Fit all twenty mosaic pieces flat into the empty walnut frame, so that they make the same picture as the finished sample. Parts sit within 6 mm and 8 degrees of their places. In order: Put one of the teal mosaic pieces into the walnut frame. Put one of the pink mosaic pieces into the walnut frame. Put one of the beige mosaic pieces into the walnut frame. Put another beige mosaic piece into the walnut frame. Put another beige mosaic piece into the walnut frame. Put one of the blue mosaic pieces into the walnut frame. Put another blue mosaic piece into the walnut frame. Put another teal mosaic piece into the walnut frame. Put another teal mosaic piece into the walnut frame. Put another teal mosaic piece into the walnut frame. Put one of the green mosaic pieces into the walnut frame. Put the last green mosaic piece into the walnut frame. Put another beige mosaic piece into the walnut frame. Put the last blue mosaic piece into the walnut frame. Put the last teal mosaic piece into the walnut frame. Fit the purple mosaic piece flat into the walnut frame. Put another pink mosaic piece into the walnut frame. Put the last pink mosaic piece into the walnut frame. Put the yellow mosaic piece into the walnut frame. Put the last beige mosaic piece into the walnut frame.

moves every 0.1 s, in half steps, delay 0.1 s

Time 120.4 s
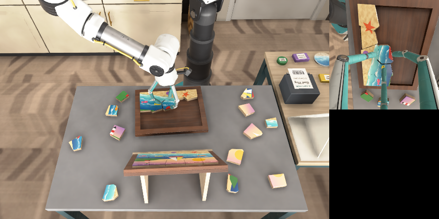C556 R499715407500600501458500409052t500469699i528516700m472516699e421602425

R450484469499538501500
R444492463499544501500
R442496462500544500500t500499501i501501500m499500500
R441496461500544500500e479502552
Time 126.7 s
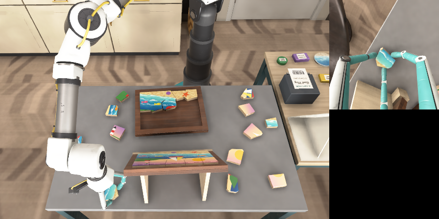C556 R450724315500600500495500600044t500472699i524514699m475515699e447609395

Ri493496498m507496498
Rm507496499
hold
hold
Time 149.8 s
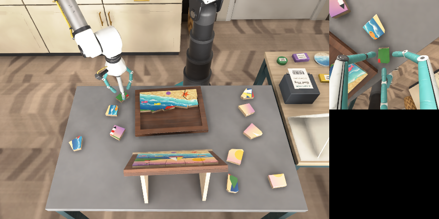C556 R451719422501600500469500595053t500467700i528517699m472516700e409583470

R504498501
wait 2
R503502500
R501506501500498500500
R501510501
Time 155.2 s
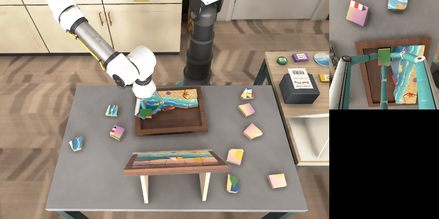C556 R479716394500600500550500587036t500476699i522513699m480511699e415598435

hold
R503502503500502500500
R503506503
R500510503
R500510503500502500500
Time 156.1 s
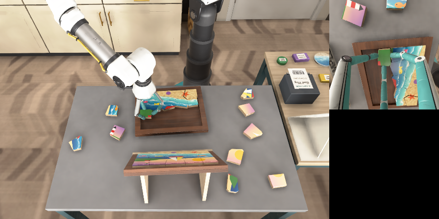C556 R479718395500600500551500586036t500476699i522513699m480511699e416598435

hold
Rt500504499i495496499m503499500
Rt500501500i498499500m501500500
Rt500499500i501500500m499500500
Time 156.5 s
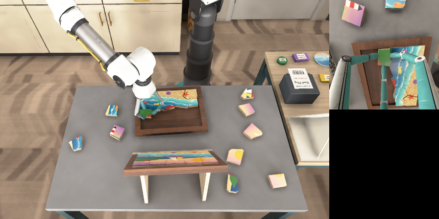C556 R479718395500600500551500586037t500475699i522513699m480512699e416598435

Rt500499500i501501500m499501500
Rt500498500i502501500m498501500
Rt500498500i502501500
Ri503501500m498501500
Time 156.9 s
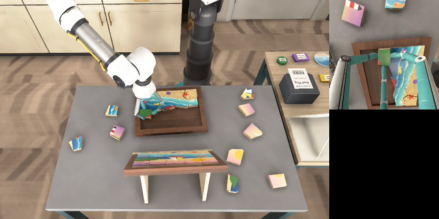C556 R479718395500600500551500586041t500473700i524514699m478512699e416598435

hold
Ri502501500
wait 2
Rt500505500i497498500m504498500
Ri493496500
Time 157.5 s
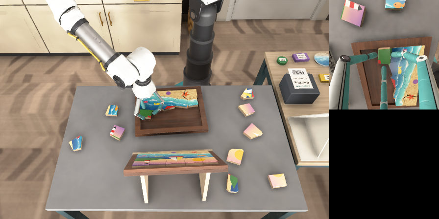C556 R479718395500600500551500586042t500473700i526514699m477513699e416598435

Rt500505500i496498500m504498500
Rt500501500i500501500m501500500
Rt500505499i496497499m505497499
Rt500506498i494496498m506497498
Ri494496499m504498499
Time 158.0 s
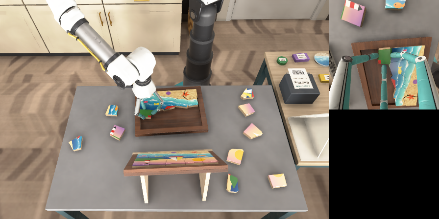C556 R479718395500600500551500586034t500476700i523513699m483510699e416598435

Rt500505499
Ri496496499
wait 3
R504498501
R506498500
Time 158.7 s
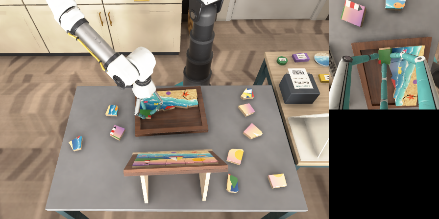C556 R479718395500600500551500586031t500477699i522513699m485509698e416598435

R507498498
hold
Rt500503500i496498500m502499500
R501498501t500498501i500501502m497502502
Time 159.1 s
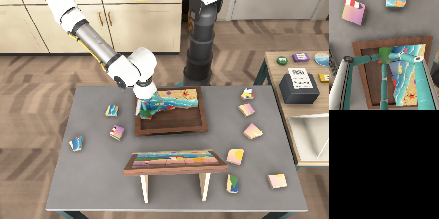C556 R480718394500600500551500586024t500482699i518510698m486508698e416598434

hold
Ri501501501m496502501
hold
hold
R503490503
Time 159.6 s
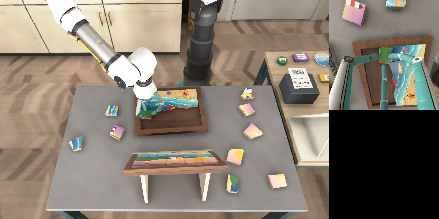C556 R480718394500600500551500586029t500479700i518510699m482511700e416598434

R506480503t500499500i501501500
R518470498500492500500
R535468492500482500500t500498500i502501500m498501500
R558474486500470500500
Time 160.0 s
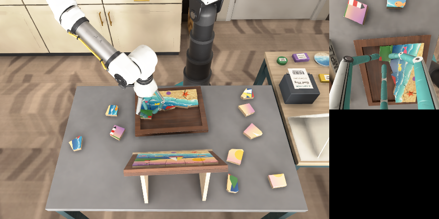C556 R482715394500600500547500588031t500478700i519511700m481511700e416598434

R574484480500462500500t500498500i502501500m498501500
R584492478500458500500t500498500m498501500
R586496476500456500500t500498500i502501500
R587496478500456500500t500498500i502501500m498501500
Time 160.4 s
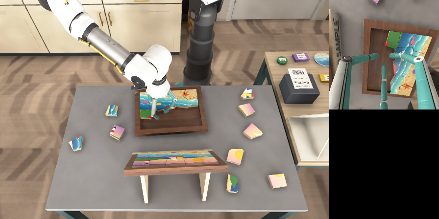C556 R496713390500600500525500597036t500476700i521512700m479512700e423601421

R590496481500456500500t500498500i502501500e553512424
R590496481499456499500t500497500i502501500m498501500e559510423
R593498480499456499500
R591498479499456499500t500497500i503502500m497502500
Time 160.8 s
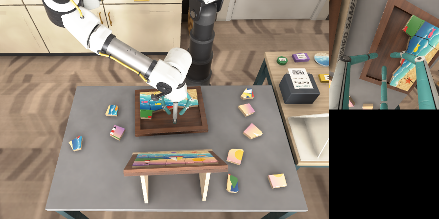C556 R512713386501600500498500600042t500472700i523514700m477513700e434603407

R591498479500456500500i502501500
R590496481500456500500t500497500i503502500m497502500
R590496478499456499500
R589496479499456499500t500498500i502501500m498501500e572506447
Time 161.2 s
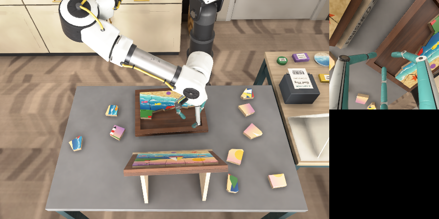C556 R529713381501600501468500595049t500469700i527516700m473516700e447606395

R584496478499456499500t500498500i502501500m498501500e574504451
R581498478500454500500t500498500i502501500m498501500
R579498475500456500500t500498500
R574498474499456499500t500498500i502501500m498501500
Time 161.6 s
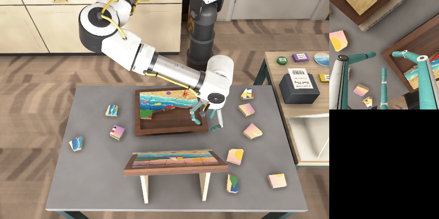C556 R542713378500600501446499584054t500467700i529517700m471517700e461607387

R570498470499456499500t500498500
R564498467499456499500
R560498466499456499500t500499500i501501500m499501500
R557498457499456499500
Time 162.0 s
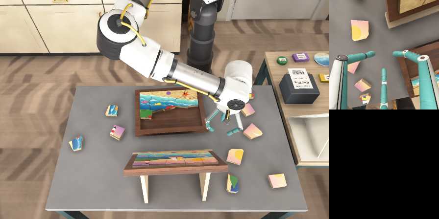C556 R555713371500600501423500564057t500465700i530518700m470518700e472608382

R557498449497456500500t500499500i501501500m499501500
R556498438500456500500e559502481
R553498429500456500500e560502483
R550496421499456499500
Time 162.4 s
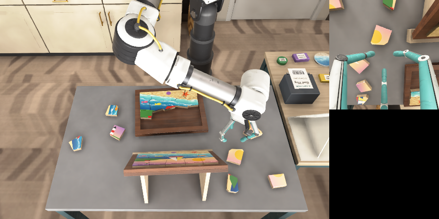C556 R565713359500600501409499541059t500464700i531518700m469518700e483609379

R544496418499456499500t500499500i501500500m499500500
R537496417499456499500
R527498416499456499500
R516498416497454500500
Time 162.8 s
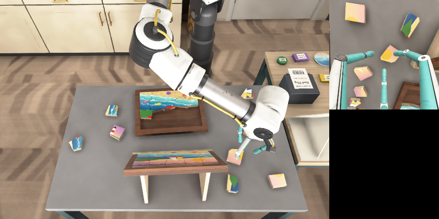C556 R571713346500600502402500519060t500463700i532518700m469518700e493610377

R505498416497454500500
R495496418497456500500
R488496417499456499500
R477502426499456499500
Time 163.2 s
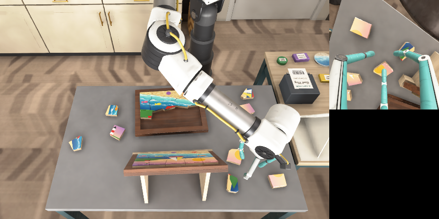C556 R571713331500600501400500492060t500463700i532518700m468518700e500612377

R469510437499456499500
R456520456497462500500
R454524470497468500500
R457524484497478500500
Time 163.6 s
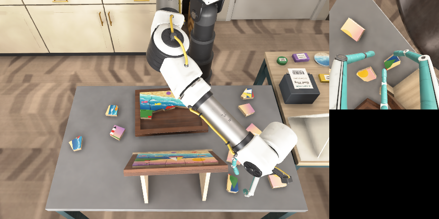C556 R564717321500600501406500466060t500463700i532518700m468518700e500615377

R469518492500486500500
R483510500500492500500
hold
hold
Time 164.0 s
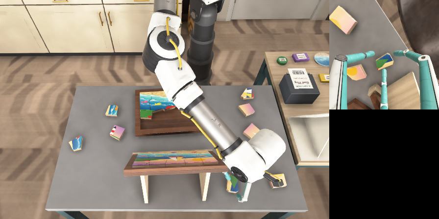C556 R561719320500600501408500462060t500463700i532518700m468518700e498617378

hold
hold
R496500502
R490502502
R487508502
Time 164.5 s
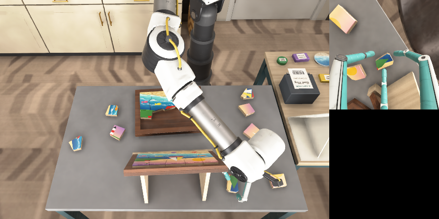C556 R560719320500600501408500462060t500463700i532518700m468518700e498617378

R486512503500502500500
R490518505
R494518503
R499514504
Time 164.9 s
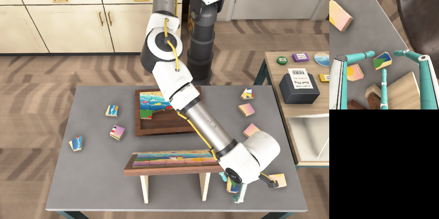C556 R558723320500600501407500462060t500463700i532518700m468518700e497618378

R502508504
R502502504
hold
hold
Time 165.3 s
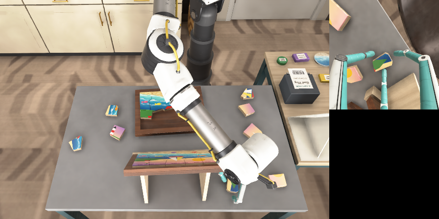C556 R558724320500600501407500462060t500463700i532518700m468518700e498619378

Rt500506500i495497500m506497500
Rt500511500i490494500m510494500
Rt500503499i495497499m505497499
Rt500506499i492495498m508495498
Rt500504500i497498500m503498500
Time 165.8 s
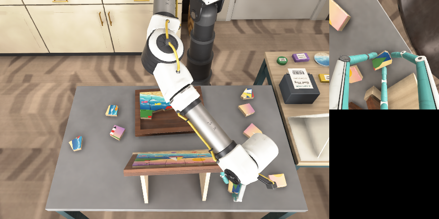C556 R558724320500600501407500462042t500471699i523513699m477513699e498619378

Rt500504500i496498500m504498500
Rt500504499i494497499m506496499
Rm506496498
Rt500506499i493496498m508495498
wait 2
R506488503
R510476504
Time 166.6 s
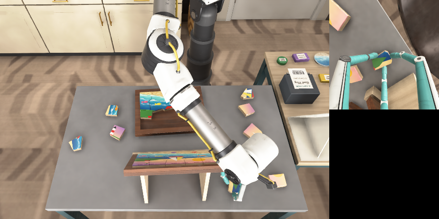C556 R558724320500600501407500462038t500473699i521512699m479513699e498619378

R520462505499496499500
R524454509500492500500
R532450516500486500500
R539450523500480500500
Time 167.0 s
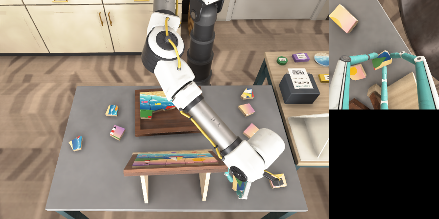C556 R563716321500600501410500457038t500473699i521512699m479513699e498616377

R550458534500470500500
R556472545500462500500
R547486567500458500500e506486497
R532494588500458500500
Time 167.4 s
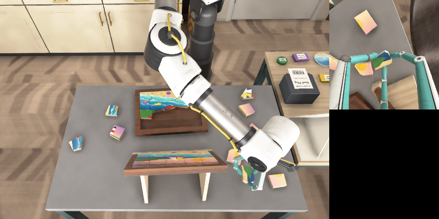C556 R571712328500600501419500441038t500473699i521512699m479513699e500613377

R513496603500458500500
R503496607500458500500
R490496606501456501500
R479498604501456501500
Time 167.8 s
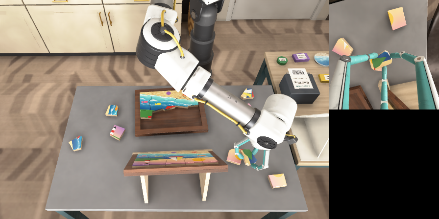C556 R572712346500600500438500422038t500473699i521512699m479513699e493610377

R463496603501456501500
R450496602503458500500
R442496596503458500500
R436498588503458500500m507494498
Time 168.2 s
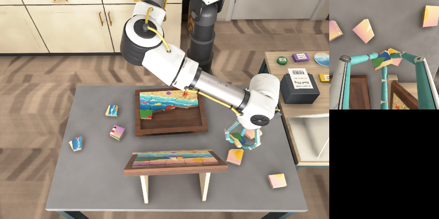C556 R562712365500600500463500407038t500473699i521512699m479513699e482608379

R434498575500458500500
R432498566500456500500e430488525
R428498556501456501500
R424498549501456501500
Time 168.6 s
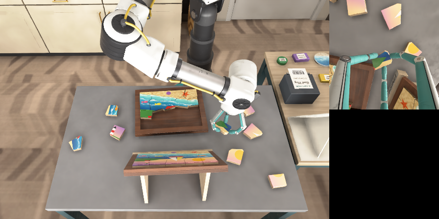C556 R550712375500600500489500401038t500473699i521512699m479512699e469606383

R416498545501458501500
R411496542501458501500
R406496538501458501500
R405496537501456501500
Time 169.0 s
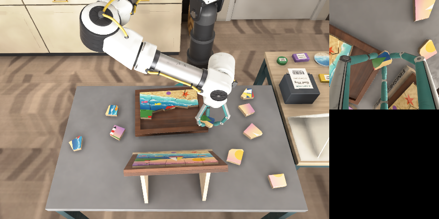C556 R536711381500600500512500401038t500473699i521512699m479512699e454605390

R401498535500456500500
R398498535500456500500
R398498535500458500500
R398498535501458501500
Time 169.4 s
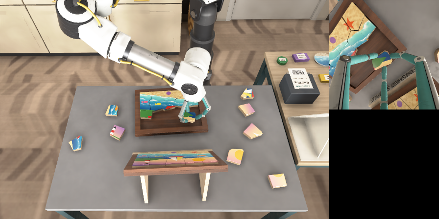C556 R518712387500600500538500407038t500473699i521512699m479512699e438603403

R401500535501458501500
R405504537500458503500
R416514533500462503500
R431522529499470501500
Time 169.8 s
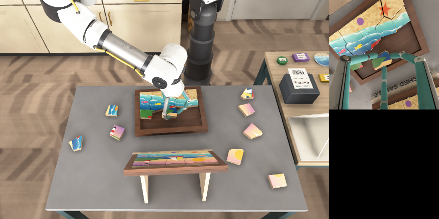C556 R499713393499600500562500421038t500473699i521512699m479512699e425602418

R452522521500478500500
R468518516500484500500
R483508509e488502522
R493502504
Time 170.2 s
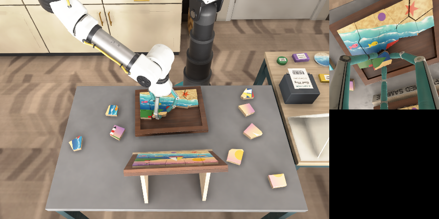C556 R493717395500600500569500427038t500473699i521512699m479512699e421601424

hold
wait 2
R502502504
R503506503500498500500
R501508501
